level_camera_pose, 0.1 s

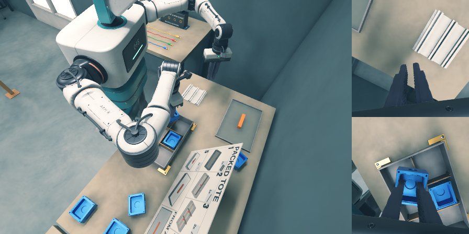R 0 646 454, 0 100 0, 48 0 -88, 25. L 224 646 712, 0 100 0, -99 0 -14, 13. Base. Camera 1629, 4 83 56, 100 -4 0
R500661364500600500548500412025 L556662428500600500401500486013 B500500500

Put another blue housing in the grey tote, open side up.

R499662365500600500561500421029
